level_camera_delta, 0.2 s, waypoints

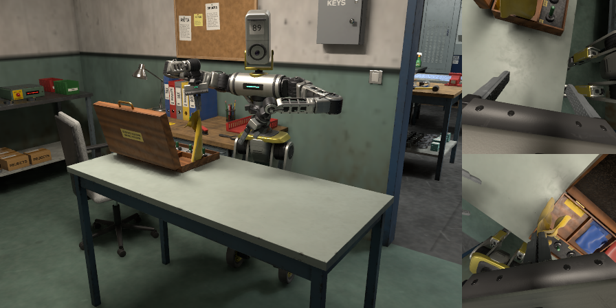R -161 386 1938, 11 99 -10, -98 9 -19, 2. L 77 515 1851, -45 82 35, 62 0 79, 110. Base. Camera 680, 0 30 95, 100 1 0

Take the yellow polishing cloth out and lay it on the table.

R509483499496485498498 L499489494504500505501 B500500500
